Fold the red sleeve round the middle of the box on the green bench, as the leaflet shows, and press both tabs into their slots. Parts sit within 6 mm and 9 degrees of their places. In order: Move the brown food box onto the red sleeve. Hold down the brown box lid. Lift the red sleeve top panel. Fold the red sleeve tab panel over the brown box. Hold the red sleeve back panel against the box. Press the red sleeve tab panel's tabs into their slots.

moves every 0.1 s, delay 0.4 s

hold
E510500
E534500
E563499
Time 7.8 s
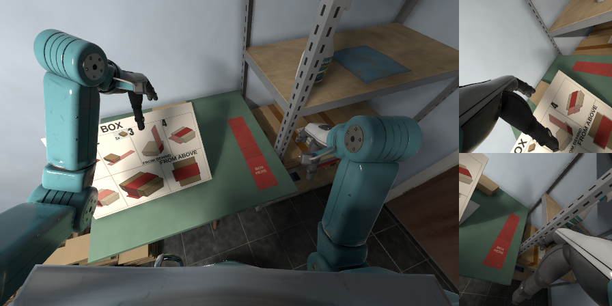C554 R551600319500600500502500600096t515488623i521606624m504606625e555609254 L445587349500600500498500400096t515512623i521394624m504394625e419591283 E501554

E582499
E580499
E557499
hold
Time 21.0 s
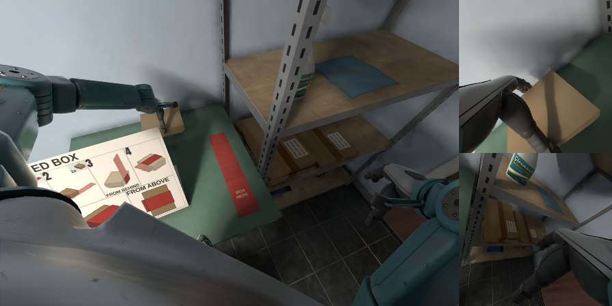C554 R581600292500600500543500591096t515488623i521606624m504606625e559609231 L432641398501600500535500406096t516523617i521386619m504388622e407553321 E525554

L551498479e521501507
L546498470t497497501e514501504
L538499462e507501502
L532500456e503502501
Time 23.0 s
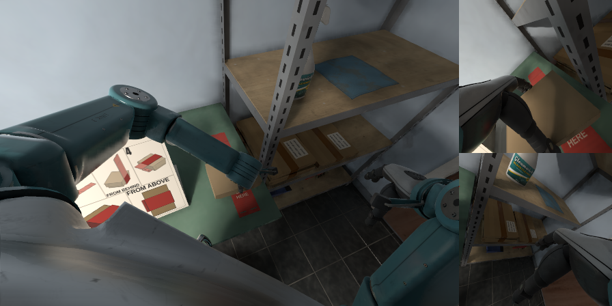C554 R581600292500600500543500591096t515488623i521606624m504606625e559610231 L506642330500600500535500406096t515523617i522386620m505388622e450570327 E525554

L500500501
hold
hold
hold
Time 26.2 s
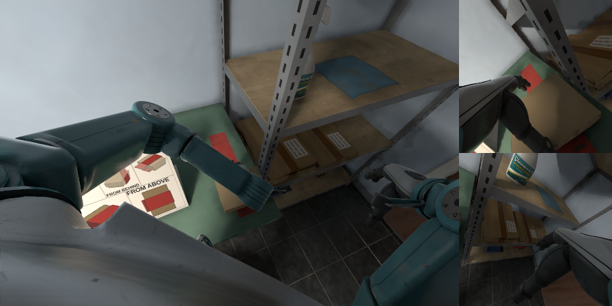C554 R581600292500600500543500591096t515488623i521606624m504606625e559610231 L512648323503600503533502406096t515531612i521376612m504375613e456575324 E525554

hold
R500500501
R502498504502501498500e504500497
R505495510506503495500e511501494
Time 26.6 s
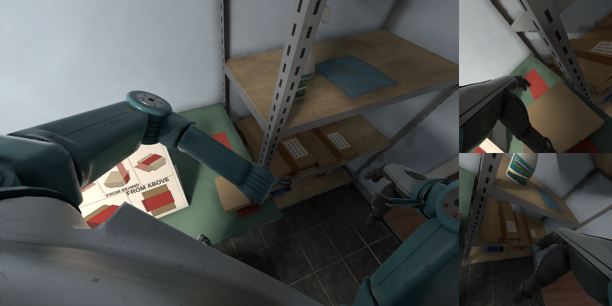C554 R581600292500600500543500591096t515488623i521606624m504606625e559609231 L512640324503600503533501406096t515531612i521376612m504375613e456571326 E525554

R507491516511505493500e519501490
R506488522515506491500e526501486
R502486526519504490500e533499482
R495485528523501491500e538498478
R485487527525496494500e541495475
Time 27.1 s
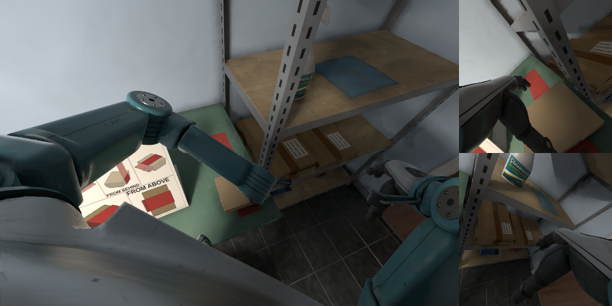C554 R583599295505600506545493589096t515488623i521606624m504606625e561610230 L512640324503600502533501406096t515531612i521376612m504375613e456571326 E525554

R475493523525491497500e543491472
R465501515523486501500e544486470
R458510505518481506500e544482470
R454519495513478510500e541479471
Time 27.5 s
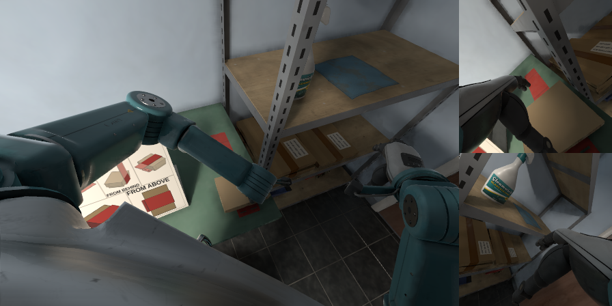C554 R583592307519592534546462580096t515488623i521606624m504606625e574609223 L512640324503600502533501406096t515531612i521376612m504375613e456571326 E525554

R456525485508478512500e536477472
R461528478502480513500e531476475
R467527474498482513500e526478480
R475523476497486511500e520481484
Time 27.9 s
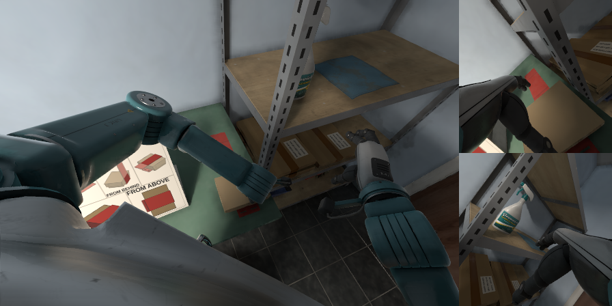C554 R567593313506578562531440574096t515488623i521606624m504606625e592604212 L512640324503600502533501406096t515531612i521376612m504375613e456571326 E525554

R484517481497490508500e514486489
R492510489498494505500e508492494
R497504495
hold
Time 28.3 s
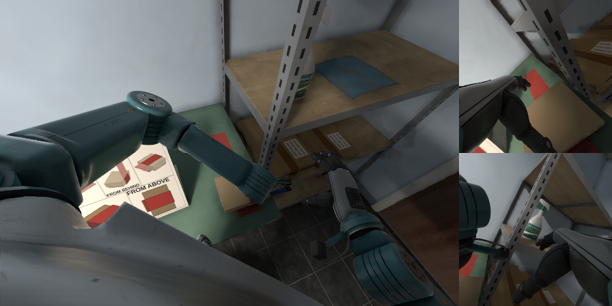C554 R551604304475575561521442579096t515488623i521606624m504606625e605595202 L512640324503600502533501406096t515531612i521376612m504375613e456571326 E525554

hold
hold
hold
B500499502
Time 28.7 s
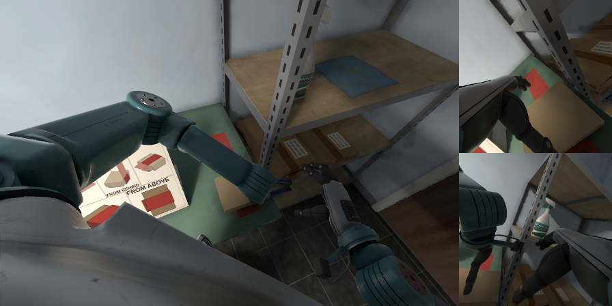C554 R547607300466574558518445581096t515488623i521606624m504606625e609591199 L512640324503600502533501406096t515531612i521376612m504375613e456571326 E525554

B500498503
L500500500500501500500 B501497504
B501497505
L500500501500501500500 B501496506
L500500501500502500500 B501495507
L501500500500502500500 B501494509
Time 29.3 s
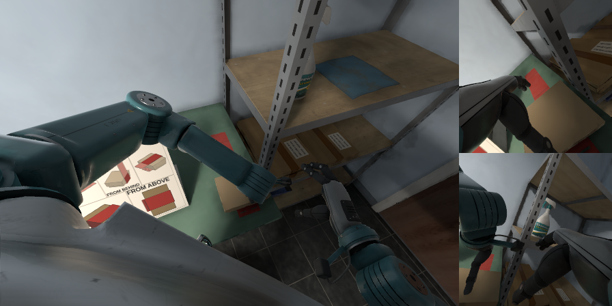C554 R547607300466574558518445582096t515488623i521606624m504606625e609591199 L512640324503600502533501406096t515531612i521376612m504375613e456571326 E525554

L501500500500502500500 B502493510
L500500500500502500500 B502492511
L500500501500503500500 B502492512
L500500501500503500500 B502491513
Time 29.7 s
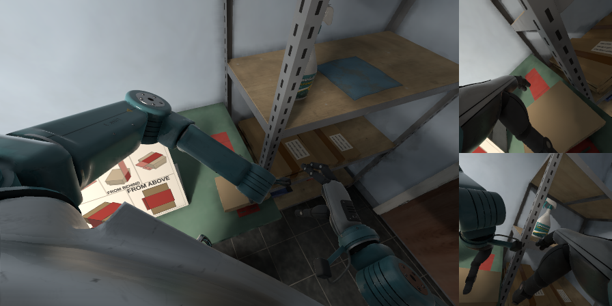C554 R547607300466574558518445582096t515488623i521606624m504606625e609591199 L512640324503600502531501405096t515531612i521376612m504375613e455571326 E525554

L500500501500503500500 B502491514
L500500501500503500500 B503490515
L500500501500503500500 B503489516
L500500501500503500500 B503488517
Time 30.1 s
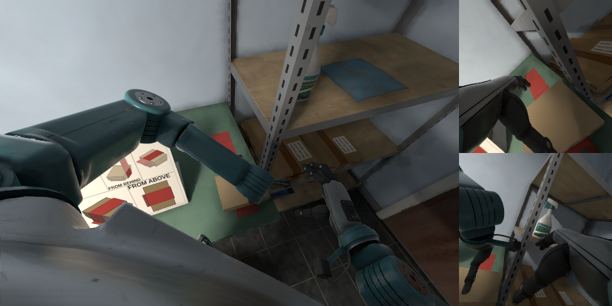C554 R547607300466574558518445582096t515488623i521606624m504606625e609591199 L512640324503600502528501404096t515531612i521376612m504375613e455571326 E525554

L500500500500503500500 B503488517
L500500500500504500500 B503487518
L500500501500504500500 B503487519
L500500501500504500500 B503487520
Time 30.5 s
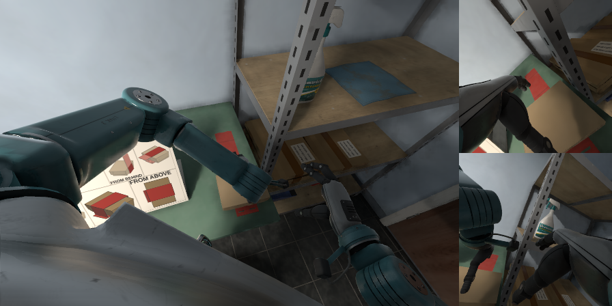C554 R547607300466574558518445582096t515488623i521606624m504606625e609591199 L512640324503600502523501403096t515531612i521376612m504375613e454570327 E525554

L500500501500504500500 B504486521
L500500501500505500500 B504485522
L501500502500505500500 B504485522
L501500501500504500500 B504485522
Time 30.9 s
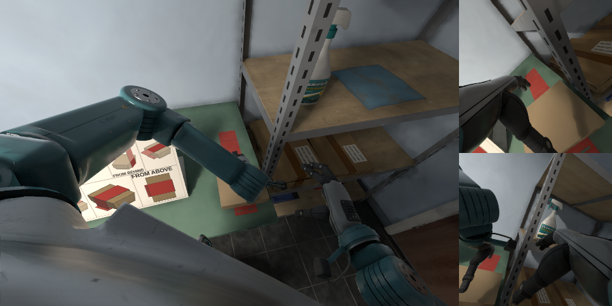C554 R547607300466574558518445582096t515488623i521606624m504606625e609591199 L512640325503600502518501402096t515531612i521376612m504375613e453569327 E525554

L500500501500504500500 B504485523
L500500501500505500500 B504484523
L500500501500505500500e498494502 B504484523
L501500501500505500500 B504484524
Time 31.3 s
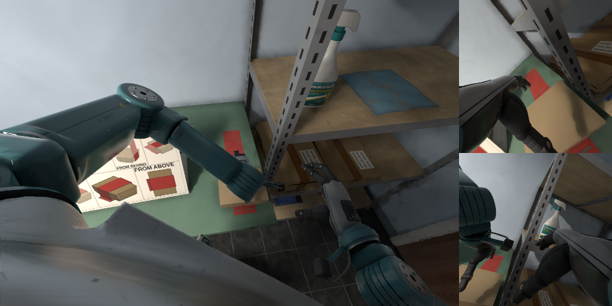C554 R547607300466574558518445582096t515488623i521606624m504606625e609591199 L512640325503600502511502401096t515531612i521376612m504375613e451568328 E525554

L500500501500505500500 B504484524
L500500501500505500500 B504483524
L500500501500505500500 B504483524
L501500501500505500500 B505483524
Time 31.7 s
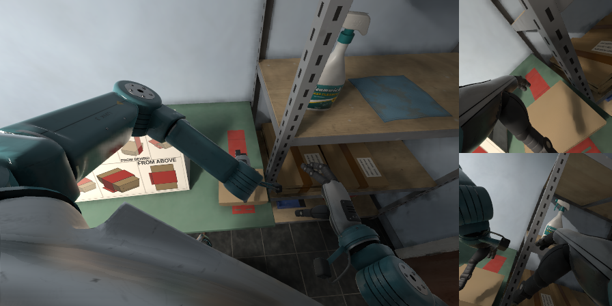C554 R547608300466574558518445582096t515488623i521606624m504606625e609591199 L512640326503600502505502400096t515531612i521376612m504375613e450567329 E525554

L500500501500505500500 B505484524
L500500502499505500500 B504484524
L500500501499504500500 B504484524
L500500500500504500500 B504484524
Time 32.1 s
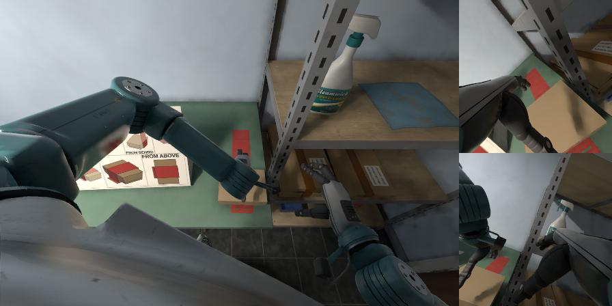C554 R547608300466574558518445582096t515488623i521606624m504606625e610591200 L513640326503600501496502400096t515531612i521376612m504375613e449565329 E525554

L501500501500505500500 B504484523
L501500502500505500500 B504484523
L501500501500505499500 B504485522
L500500501500504500500 B504485522
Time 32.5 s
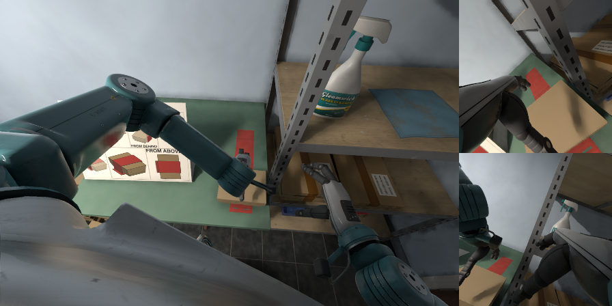C554 R547608300466574558518445582096t515488623i521606624m504606625e609591199 L513640327503600501490501400096t515531612i521376612m504375613e448564330 E525554

L500500501500504500500 B504485522
L500500501500504500500 B504486521
L500500501500504500500 B503486520
L500500501500504500500e499495502 B503487519
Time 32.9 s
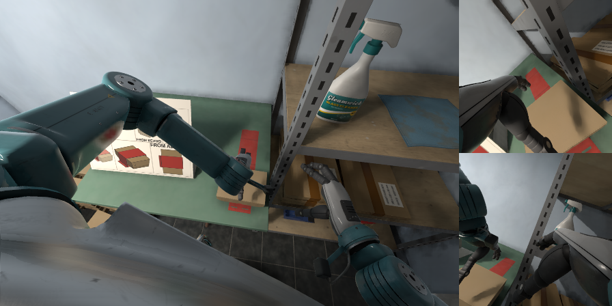C554 R547608300466574558518445582096t515488623i521606624m504606625e609591199 L513640327504600501483501401096t515531612i521376612m504375613e446563330 E525554

L501500500500504500500 B503487519
L501500501500504500500 B503488518
L500500501500503500500 B503488517
L500500500500503500500 B503489516
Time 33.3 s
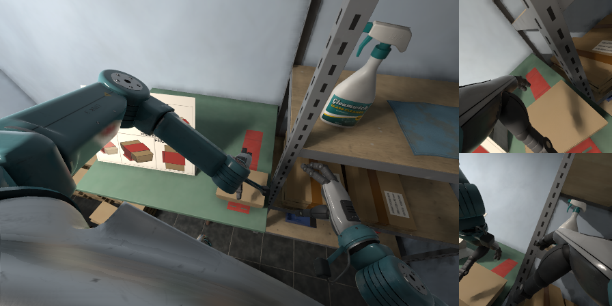C554 R547608300466574558518445582096t515488623i521606624m504606625e609591199 L513640327503600500477501403096t515531612i521376612m504375613e444562330 E525554

L501500500500503500500 B503490516
L501500501500503500500 B503490515
L500500501500503500500 B502491513
L500500501500503500500 B502492512
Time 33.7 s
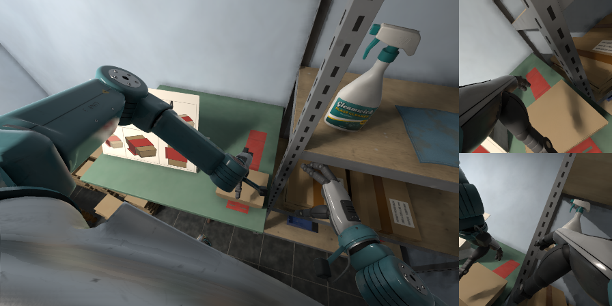C554 R547608300466574558518445582096t515488623i521606624m504606625e609591199 L513640328503600500472501404096t515531612i521376612m504375613e444561331 E525554

B502492511
L500500501500502500500 B502493510
L501500500500502500500 B501494509
L500500500 B501495508
